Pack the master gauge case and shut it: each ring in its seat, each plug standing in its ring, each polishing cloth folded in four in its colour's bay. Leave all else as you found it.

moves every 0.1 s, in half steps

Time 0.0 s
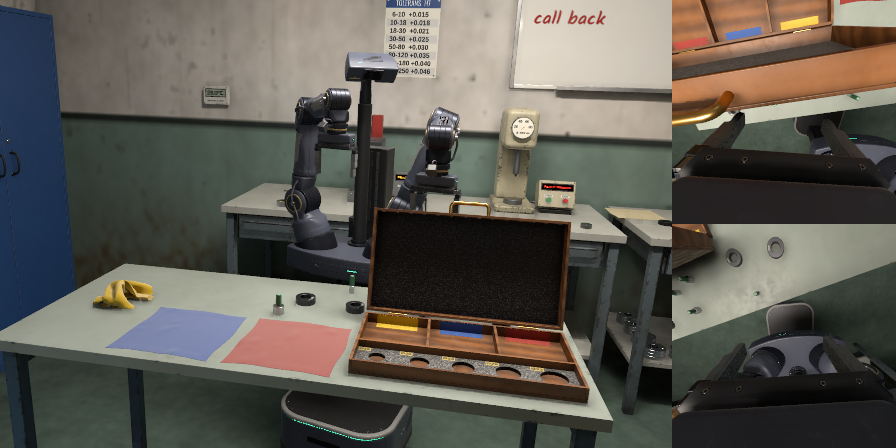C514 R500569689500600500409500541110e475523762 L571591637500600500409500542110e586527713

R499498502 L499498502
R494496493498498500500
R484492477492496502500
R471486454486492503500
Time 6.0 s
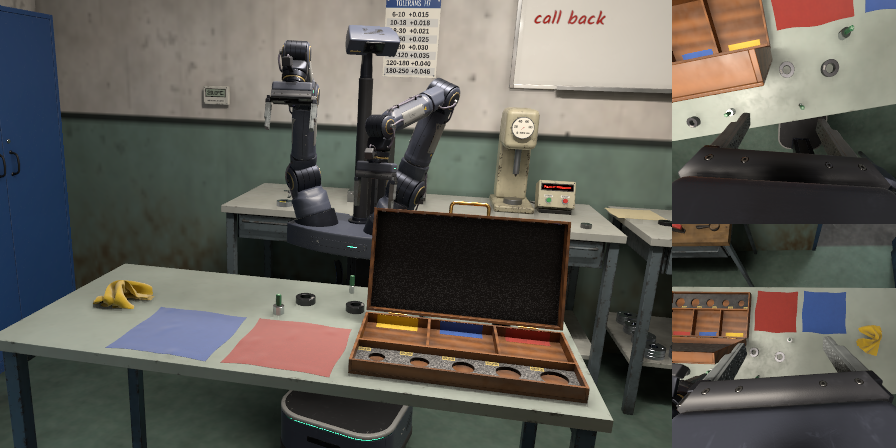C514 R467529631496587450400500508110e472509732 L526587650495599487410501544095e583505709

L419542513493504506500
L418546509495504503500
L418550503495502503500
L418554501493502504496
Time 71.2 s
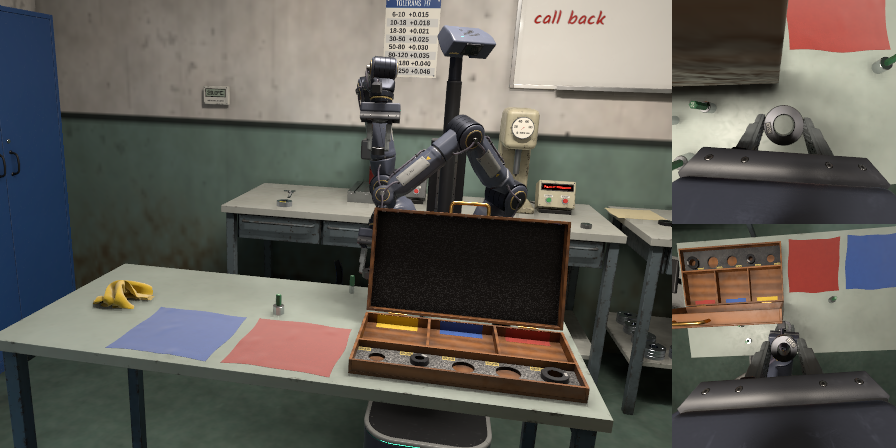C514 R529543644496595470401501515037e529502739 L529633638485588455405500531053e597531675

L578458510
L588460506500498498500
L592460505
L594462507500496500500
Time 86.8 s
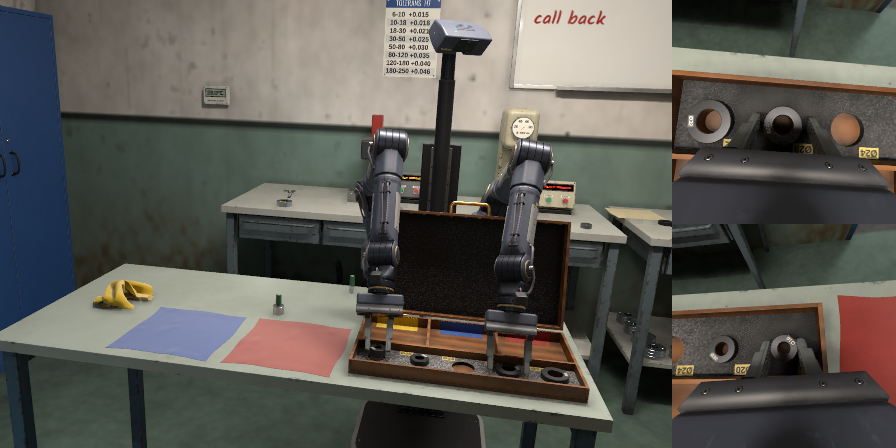C514 R528650550495583445401503513036e536538630 L600653535491588454402500520068e625541609

R500498500502500500500
R500500500504500501500
R498500499
R498500500502500501500
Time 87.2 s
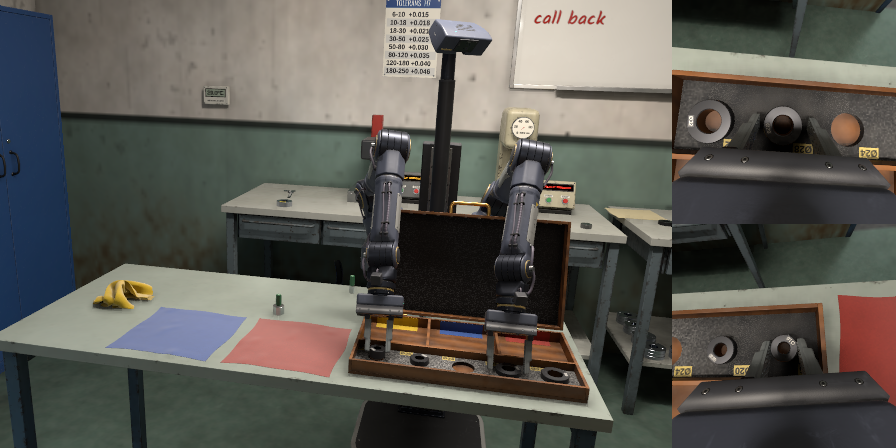C514 R527650549495584446401502513036e538539629 L600653535491588454402500520068e625541609

hold
R500498500
hold
R500498502
hold
R500500502
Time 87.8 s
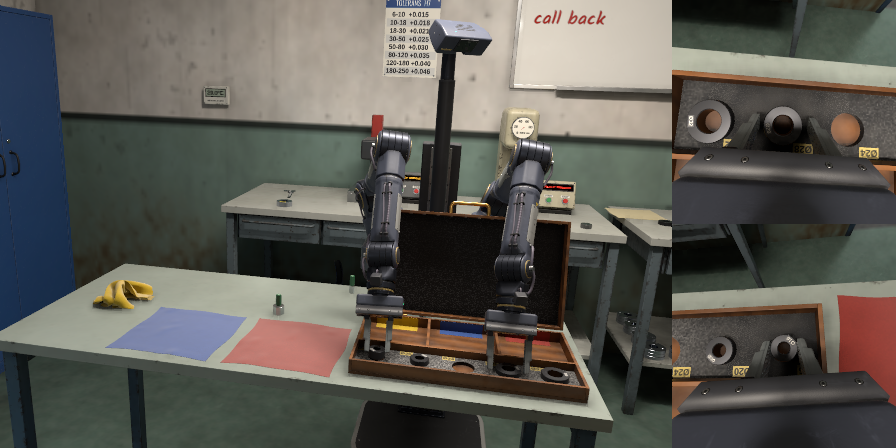C514 R527650549495585447401502513036e538539629 L600653535491588454402500520068e625541609

hold
R500502500
hold
R500502502
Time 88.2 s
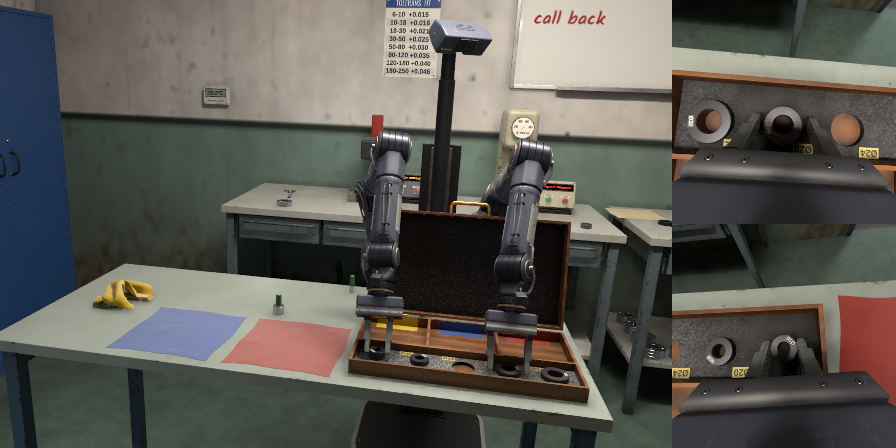C514 R527651549495584447401502513036e538540629 L600653535491588454402500520068e625541609

hold
R501504504
R501504504502500500500
hold
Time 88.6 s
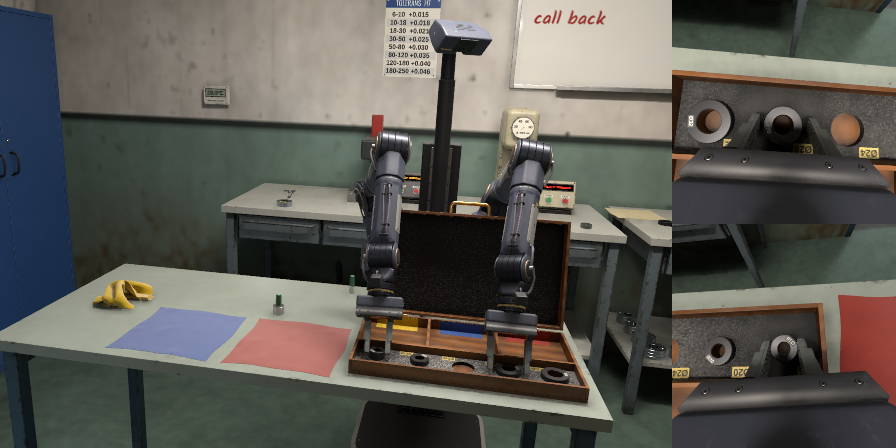C514 R527651549495584447401502514036e538540629 L600653535491588454402500520068e625541609

hold
R500498502
hold
R500498502503500503500
R501498504505500505500
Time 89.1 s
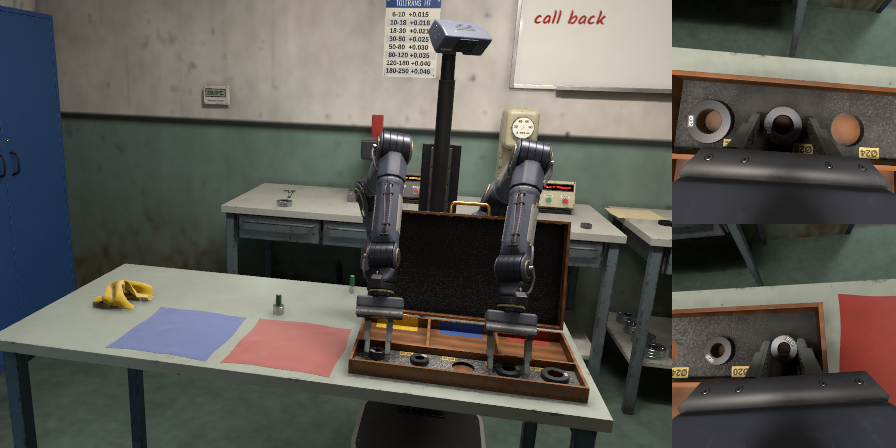C514 R527651549494585448401501514036e539540629 L600653535491588454402500520068e625541609

hold
hold
hold
R499498502
R497498503
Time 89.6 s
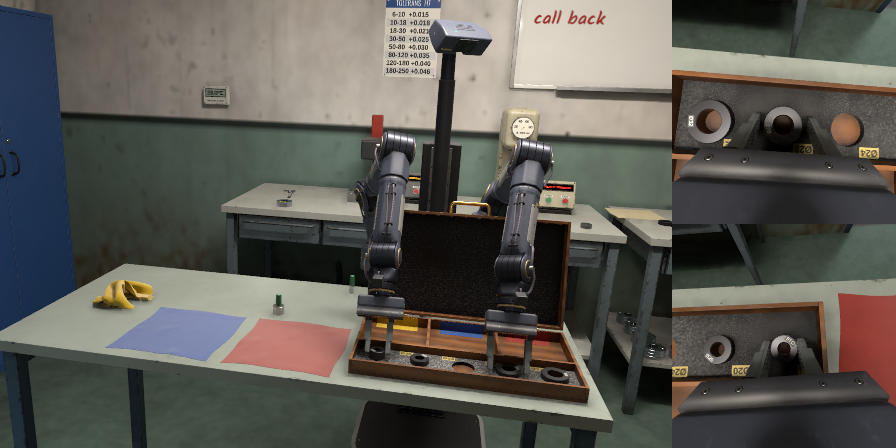C514 R527651550493586449401500514036e541540629 L600653535491588454402500520068e625541609

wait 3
R500498502
hold
R500500502
R500500502
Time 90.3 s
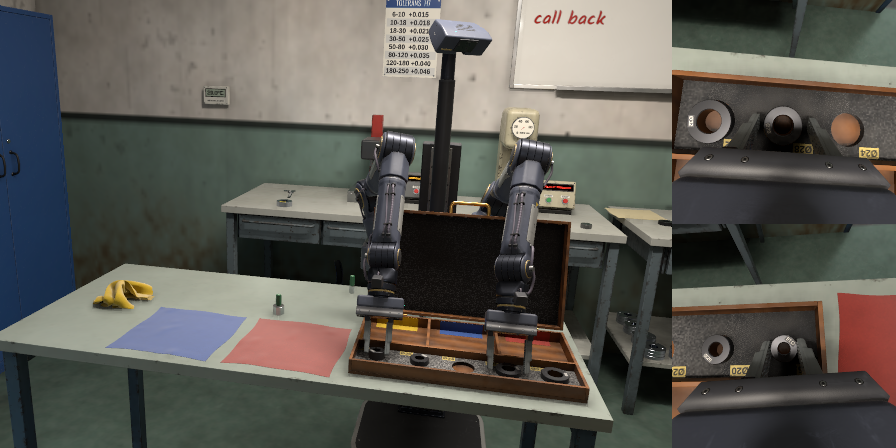C514 R527652550493586449401500514036e541540629 L600653535491588454402500520068e625541609

R500500502
R500500502
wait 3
R500498502
R500500502500500500516
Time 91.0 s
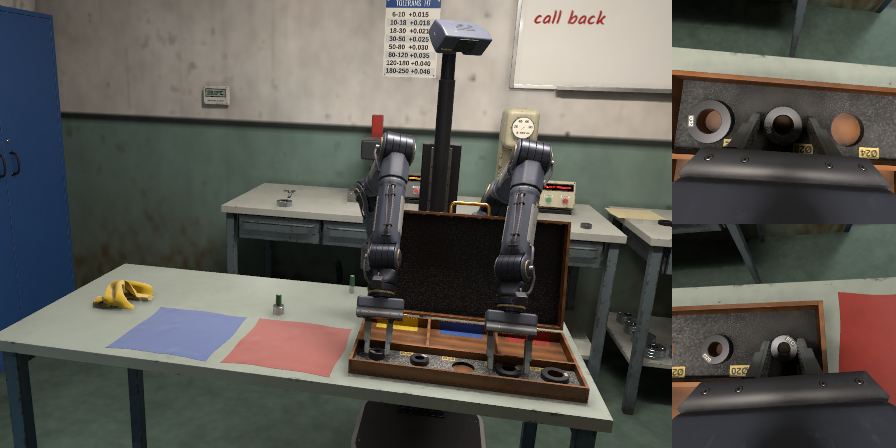C514 R527652550493586449401500514036e541541628 L600653535491588454402500520068e625541609

hold
hold
hold
hold
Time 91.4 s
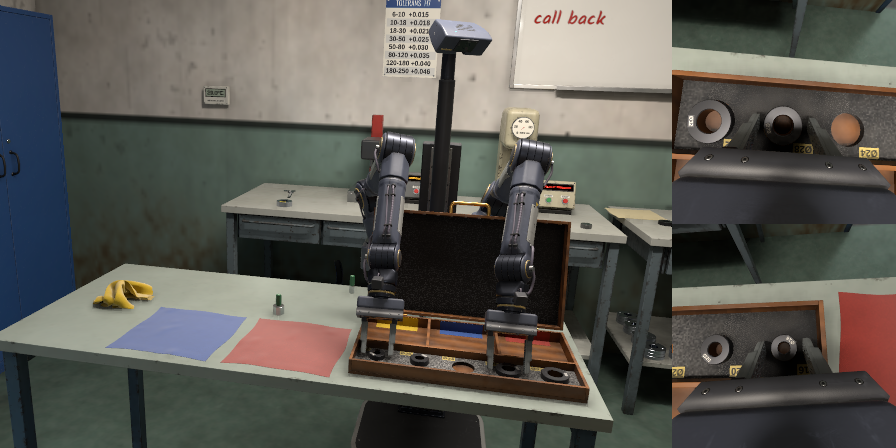C514 R527652550493586449401500514052e541541628 L600653535491588454402500520068e625541609

hold
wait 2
R500486502 L500488502
R501470504 L500470502
R501448506 L501446504
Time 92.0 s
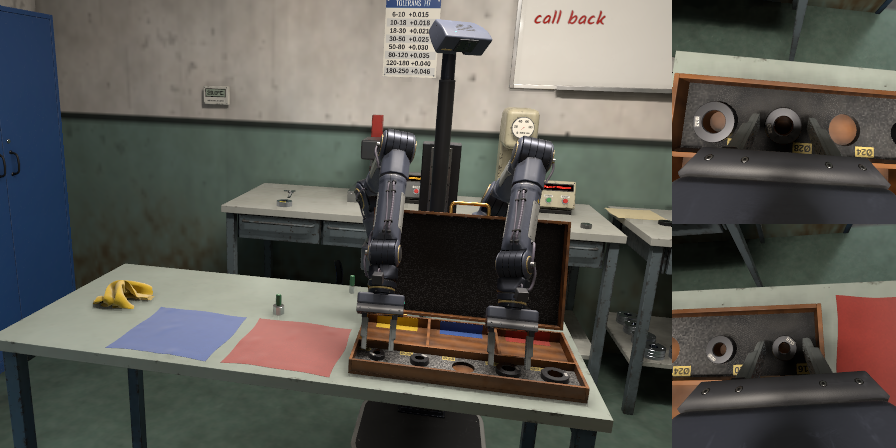C514 R527648550493586449401500514052e541539630 L601649535491588454402500519068e626539610

R504432507 L502432508
R506420509 L507418511
R510416514502500501500e528456539 L510414516
R511420520506498501500e528460541 L513416522502500500500
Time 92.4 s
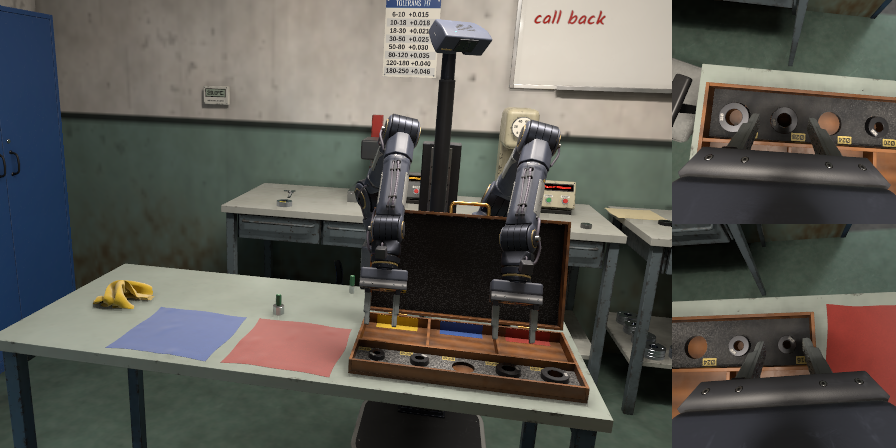C514 R529632552493586450401499513052e544530637 L602633537490588454402500520068e631530617

R514422523508498500500 L518418524504500499500
R514424525508498498500 L523418529
R517420527508496498500 L526412533504500499500
R518416531510496500500 L529408534506500499500
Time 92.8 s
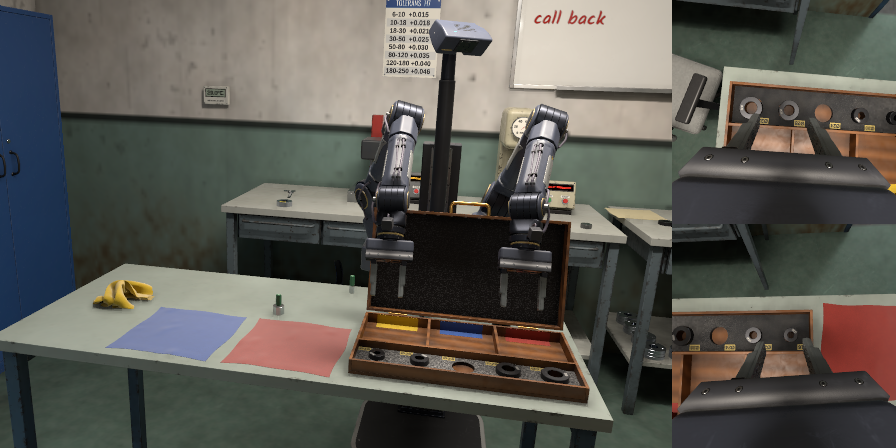C514 R532616557495589455401500511052e547521646 L607615543491590456402500520068e639520627

R516414531510496500500 L528410532
R518410531508496500500 L528408532504498499500
R518412533508498498500 L526410531504498499500
R520412534510498500500 L526406531504500499500
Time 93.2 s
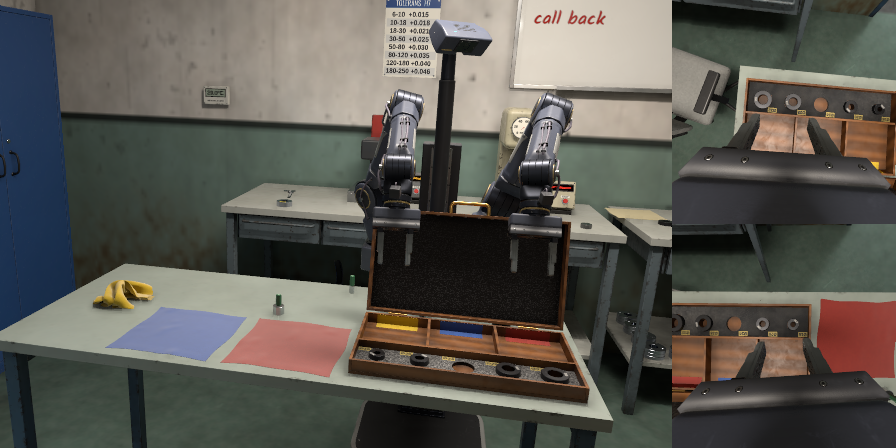C514 R536598563496592461400500509052e548514657 L613597549492591459402500519068e646513638

R522412532510498500500 L524406533504500499500
R522416534508496500500 L526412533506500499500
R527418535508496498500 L529412534
R534426539510496498500e508486533 L537422536504500499500
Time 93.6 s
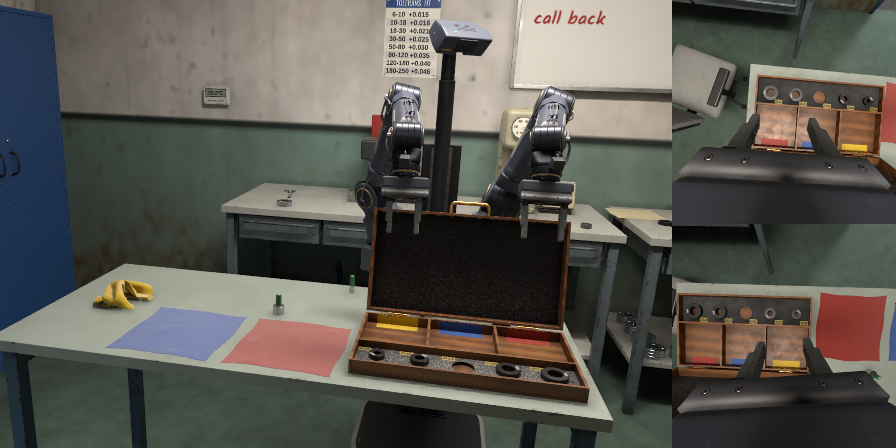C514 R541581570498594466400500506052e548509665 L619578556492592461402500519068e651508649

R540434540510498500504 L546430537504500499497
R547446540508498500500 L556442536506498499507
R554450545506498499507 L564448536506496499504
R561458549506498499500 L572460536506496499500
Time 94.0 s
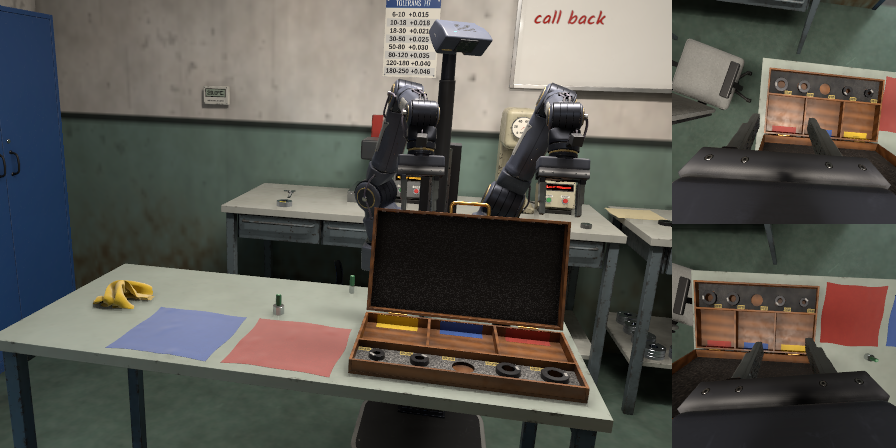C514 R552570579499596471400500505059e550506672 L631567563493593465402499517065e655506658

R564466553506498501503 L579470537506496499490
R571470555506498501500 L585474538506496499495
R573470559506498499504 L590474541506496499500
R571474557508498498500 L588476541504496499500
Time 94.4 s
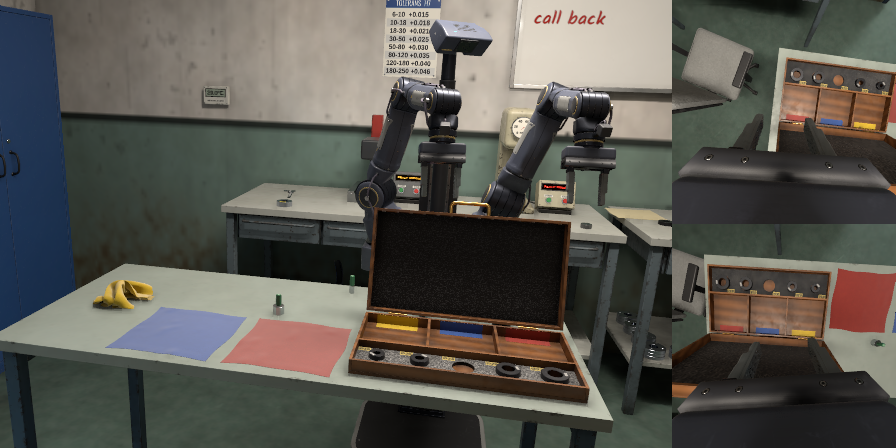C514 R566564590499597476400500503066e553504680 L649562571495595468401499515058e659505666

R570476553508496500500 L588478541504496499496
R558482544 L587480537506496499500
R541486535504498499500 L589478537506496499493
R520492522 L589476537506496499500
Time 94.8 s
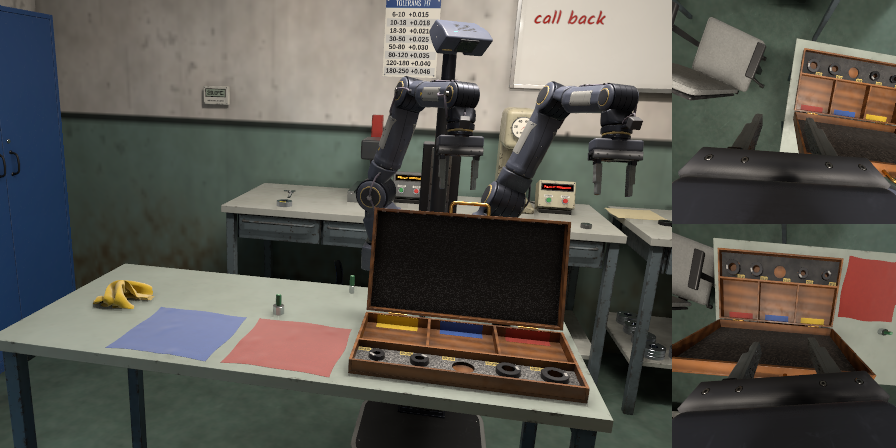C514 R577560598499598479400500502066e556504685 L668557579496596471401499512055e661505672

R506496509502500500504 L584476536506496499490
R499498502500500500500 L569480531
R499500502 L549488523504498499500
R497500505500500500497 L524494515
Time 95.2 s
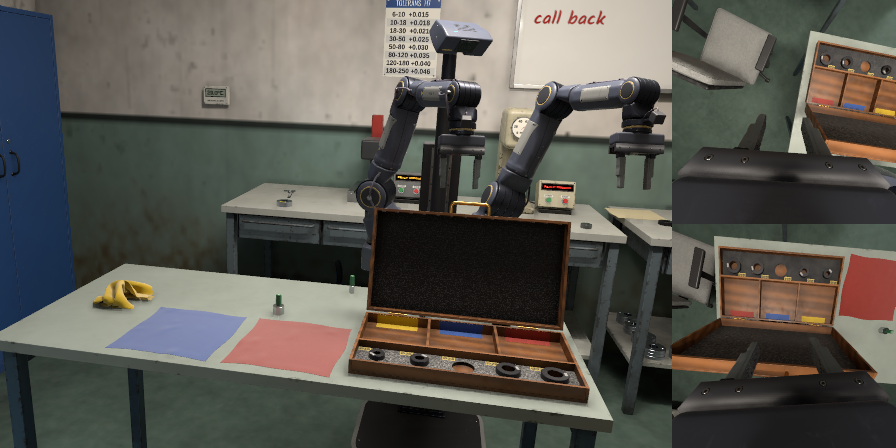C514 R578560598499598480400500502070e556504685 L681554584496597474401499510050e661505673

hold
hold
hold
R499498502
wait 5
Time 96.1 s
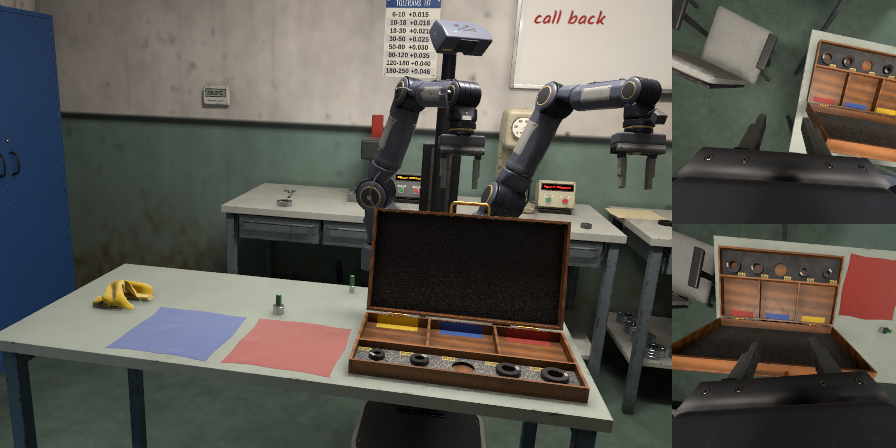C514 R578560598499598480400499502067e556504685 L681554584497597475401499510050e661505673

R497500503e505500505
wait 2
R497498503
hold
B499500500
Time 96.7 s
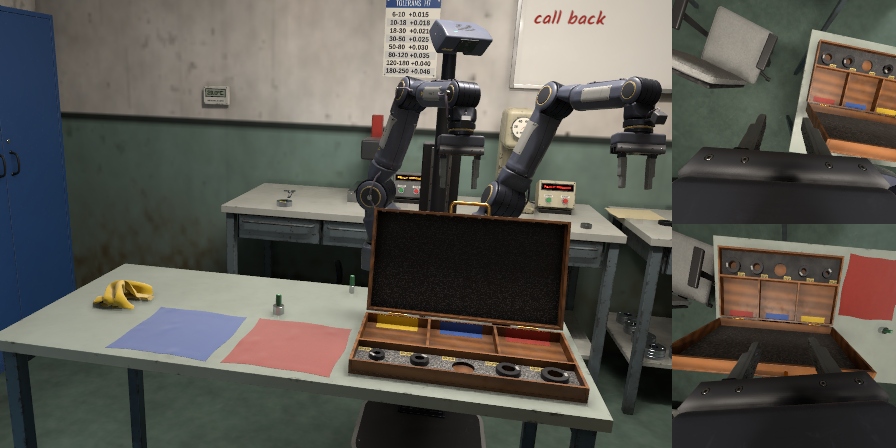C514 R578560598499598480400499502067e557504685 L681554584497597475401499510050e661505673

B492501500
L497496505 B478504500
B462506499
B450508499
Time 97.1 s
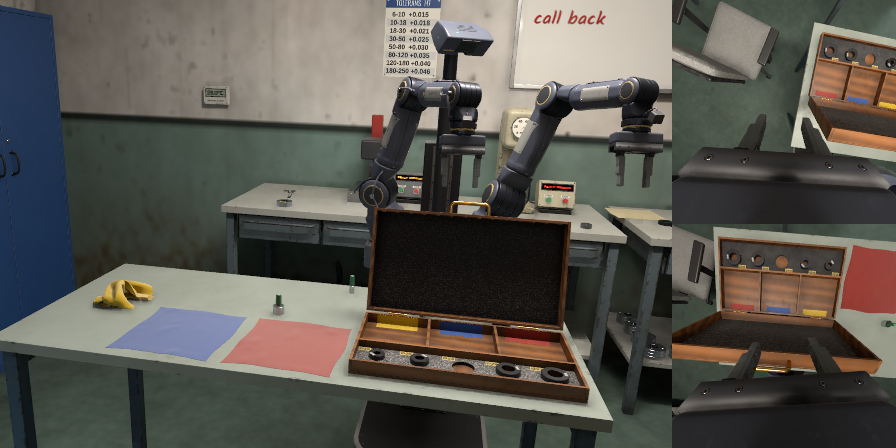C514 R581560608499598480400500502067e559504694 L685554594497597475401499510050e664505682

B444509499
B442510499
B446509498
B455508499
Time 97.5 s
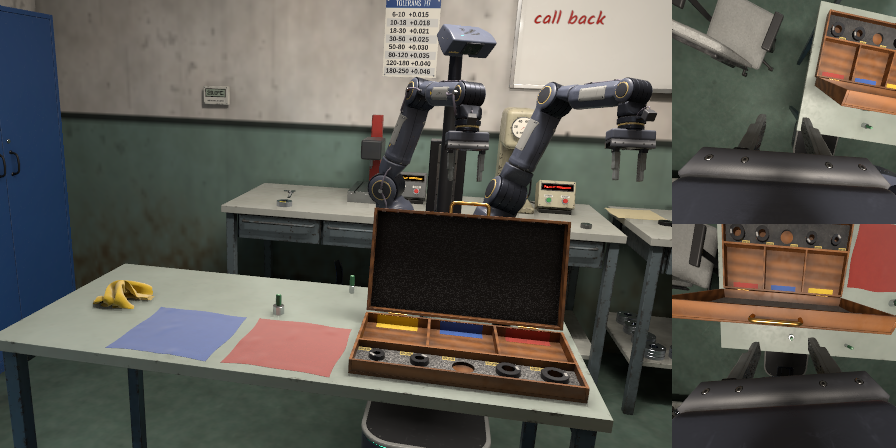C514 R589560631499598480400499502067e567504715 L693554616496597474401499511050e672505703

B469505500
B485503500
hold
hold
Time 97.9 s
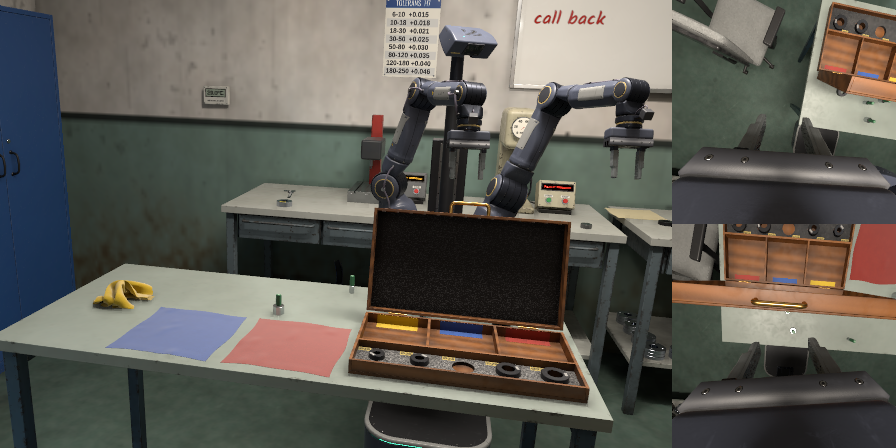C514 R591560635499598480400499502067e570504723 L694554621496597474401499511050e675505710

hold
hold
hold
hold
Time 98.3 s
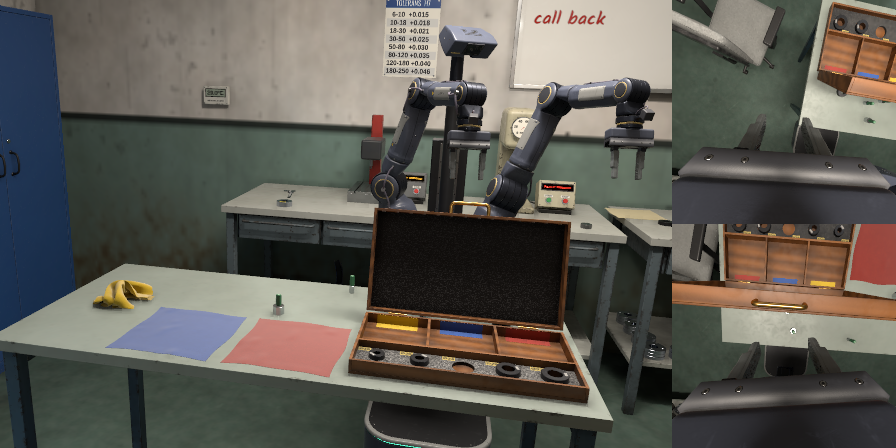C514 R591560636499598480400499502067e570504723 L695554621496597474401499511050e675505710

hold
R508512506498502500500
R521528509496504501500
R534548515492506500500
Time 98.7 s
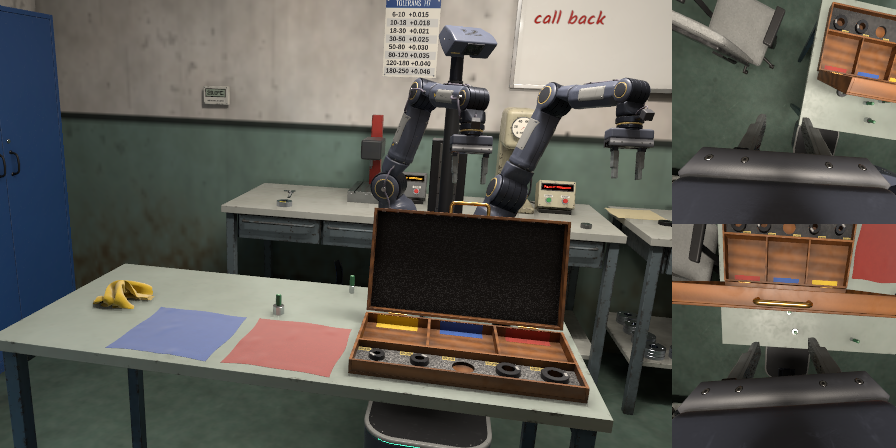C514 R594564636498598478400499504067e572504724 L694554621496597475401499511050e675505710

R541562517490508500500
R548574520490510500500
R547576518490510500500
R547574518488510501500
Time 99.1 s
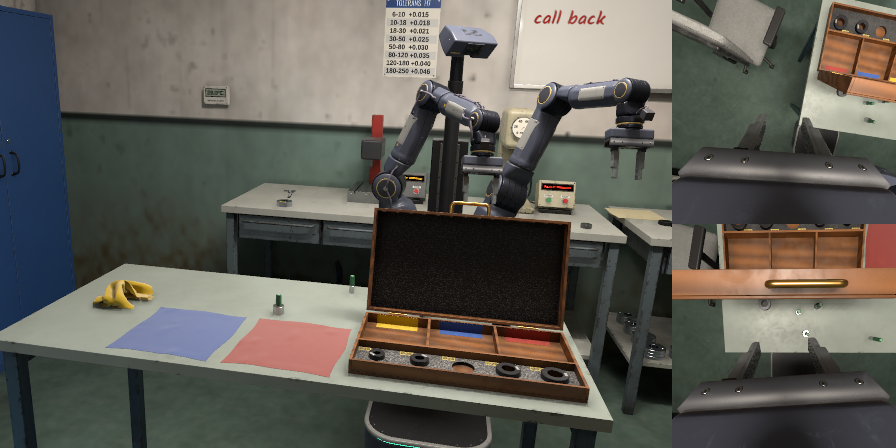C514 R604580639496596471401499511067e579506728 L695554621496597475401499511050e675505710

R547574516488510501500e556524520
R544576510490510500500e554526510
R536576504490508500500e542522496
R529576493490506500500e540524486
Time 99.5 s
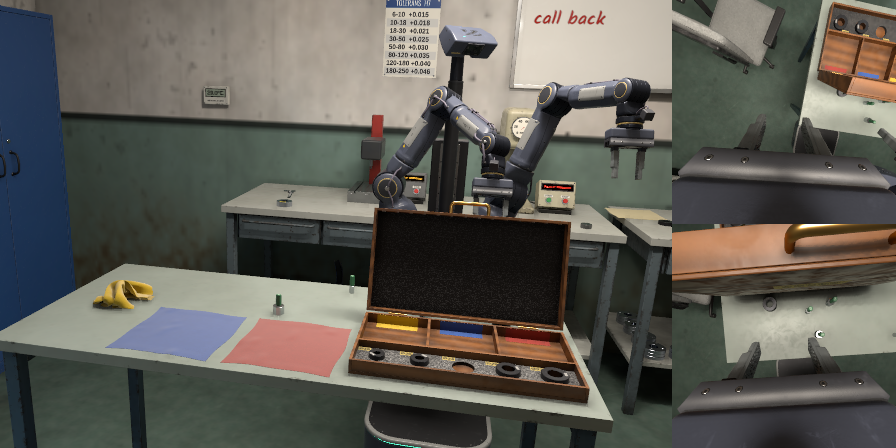C514 R613596641493593464402499518067e589511729 L695554621496597475401499511050e675505710

R525576484490504500500
R520574473492502500500
R516576463492500500500
R508576457492500500500
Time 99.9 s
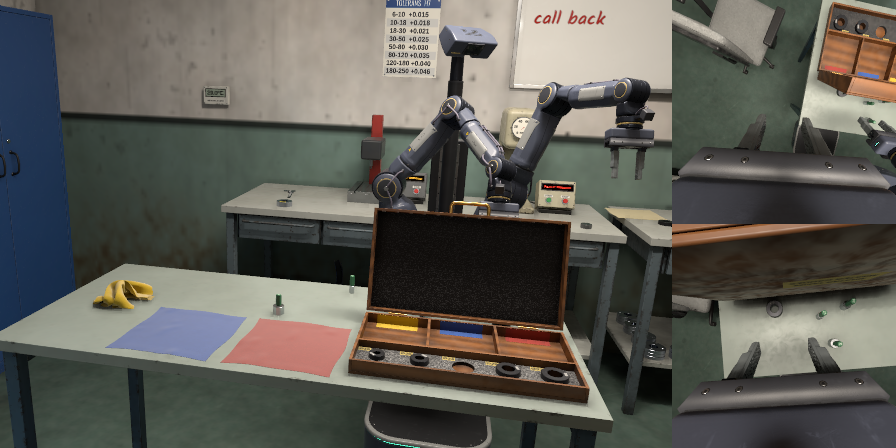C514 R617612634492591459402500519067e599518724 L695554621496597475401499511050e675505710

R506578455490500500500
R505578454490500500500
R505578454492498502500
R505578452492498502500
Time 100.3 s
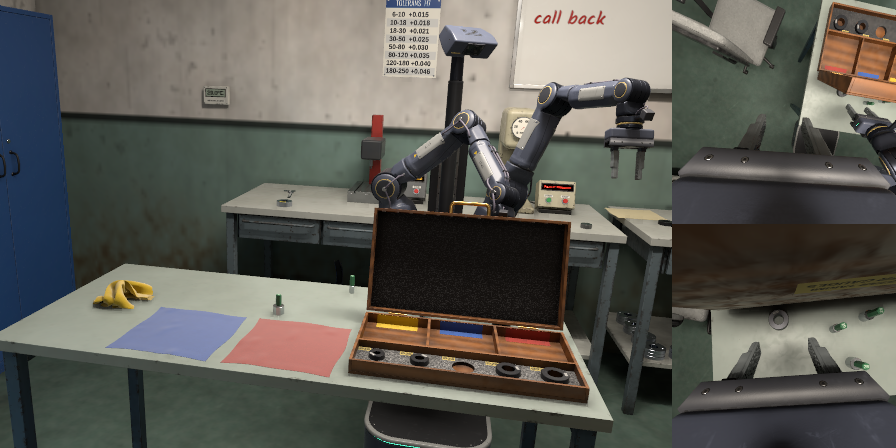C514 R618628624491588454402500519067e607529714 L695554621496597475401499511050e675505710

R504574456492500500500
R504562464492500500500
R503542477
R500522490
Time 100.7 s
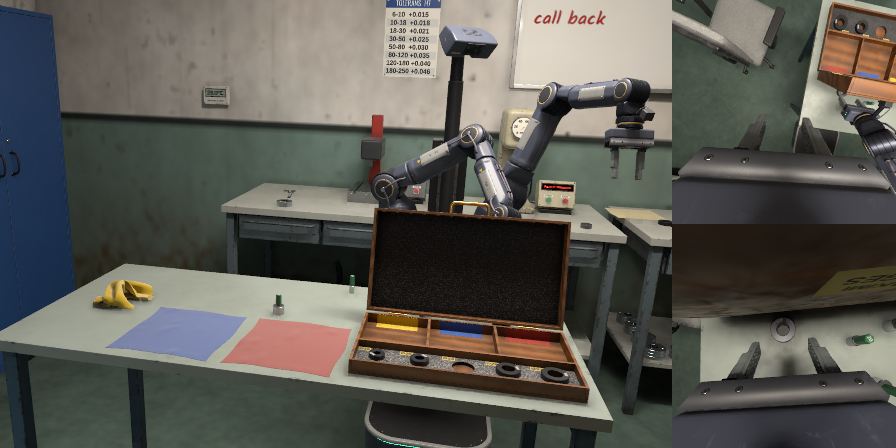C514 R619640617490586450402500519067e612540706 L695554621496597475401499511050e675505710

R500506498498500500500
hold
hold
R497506497
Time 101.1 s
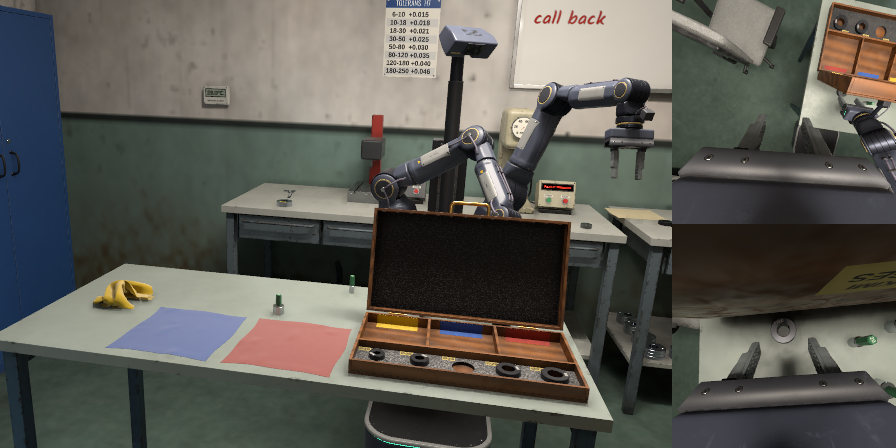C514 R619641616490586449402500519067e613541706 L695554621496597475401499511050e675505710

R495518489
R495532481
R494540475
R494538477
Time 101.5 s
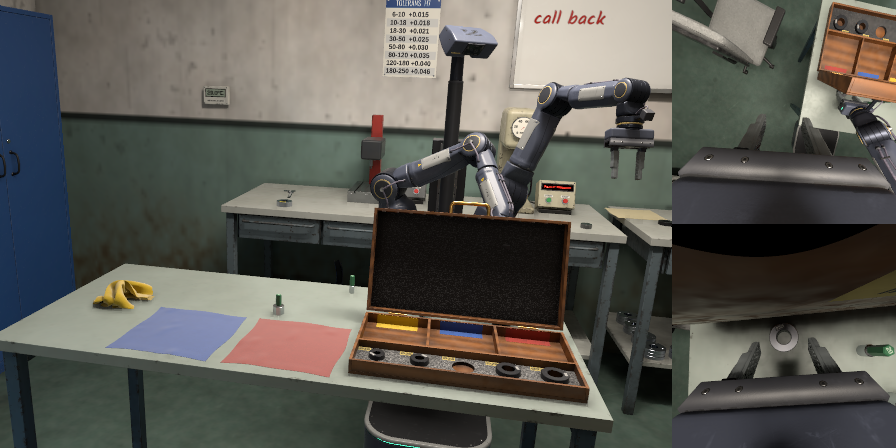C514 R618648612490586450402500519067e613546701 L695554621496597475401499511050e675505710

R495532481
R496526484500498498500
R495522487
R496516491
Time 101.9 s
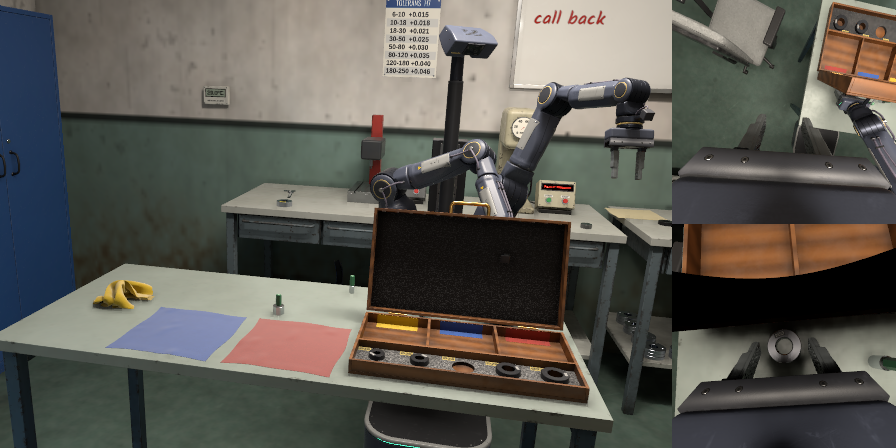C514 R618654608491586450402500519067e613551696 L694554621496597475401499511050e675505710

R497512495
R500504498
R498500500
hold
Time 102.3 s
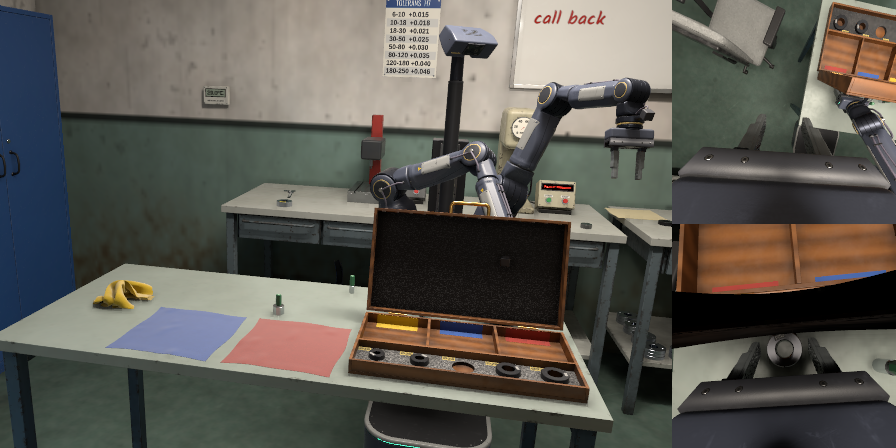C514 R618655607491586449402501519067e613553695 L695554621496597475401499511050e675505710

R499498502498500500460
R499498502498500500460
R499498502500500500460
R499498502500500500460
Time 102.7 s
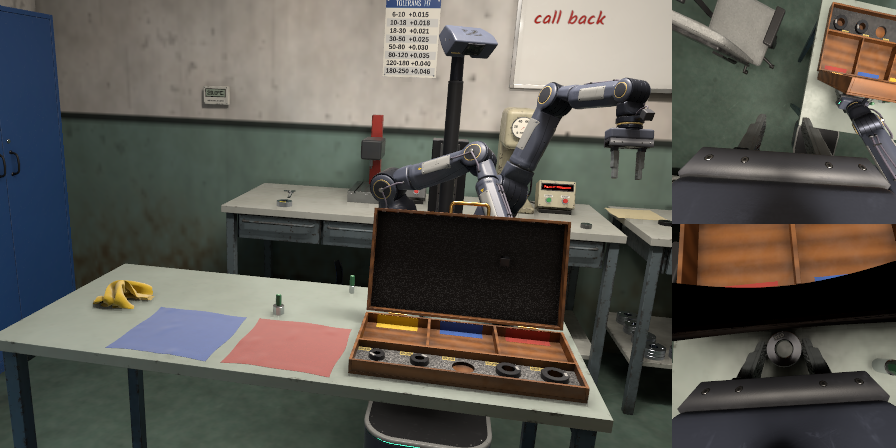C514 R618655607491586449402500519051e613553695 L695554621496597475401499511050e675505710

R499498502500500500460
R499498502500500500490
R499498502500500500490
R499498502500500500490
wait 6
Re491496490
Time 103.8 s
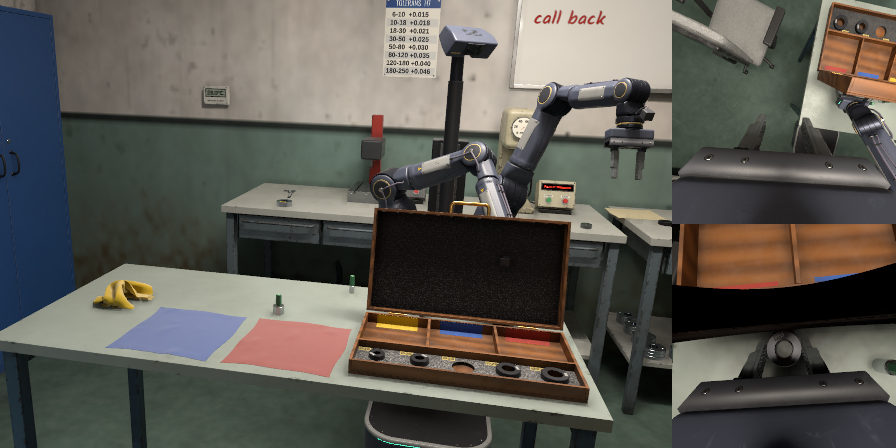C514 R618655607491586449402500519048e613553695 L695554621496597475401499511050e675505710

R499494504
R500484510
R504468518
R506450527
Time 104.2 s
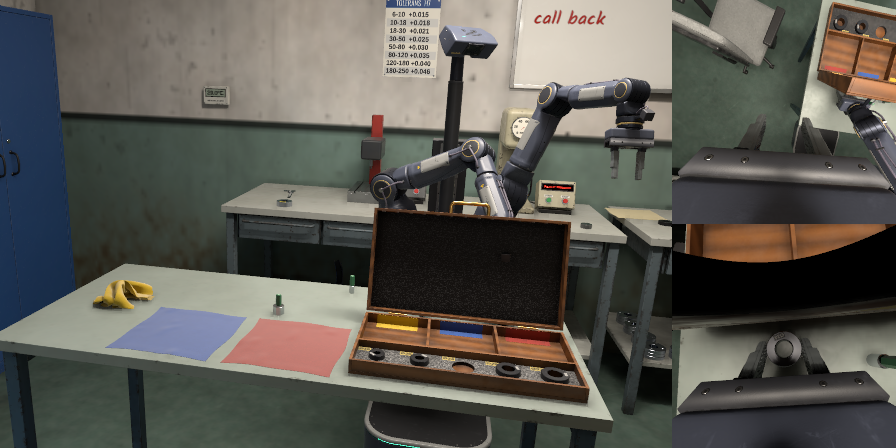C514 R618651610491586449402500519048e612549696 L695554621496597475401499511050e675505710

R506440535
R503434540
R503432540
R501430539
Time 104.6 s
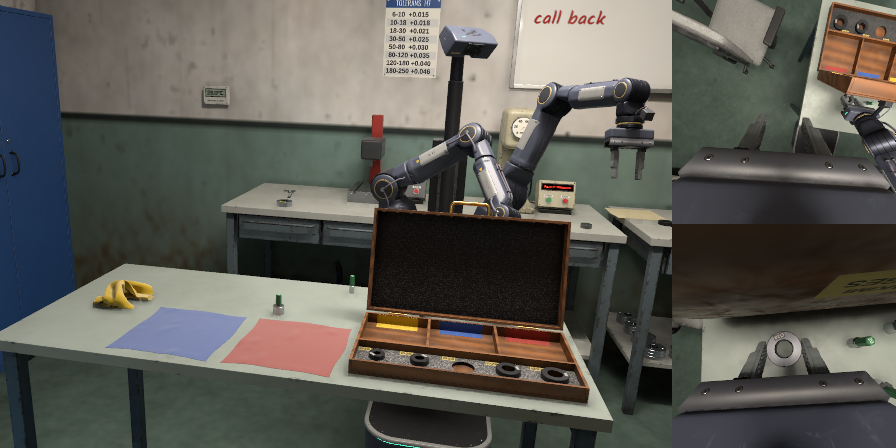C514 R620638617491586449402500518048e611539705 L695554621496597475401499511050e675505710

R499426537
R497422538500498500500
R497420538500496500500
R495414540
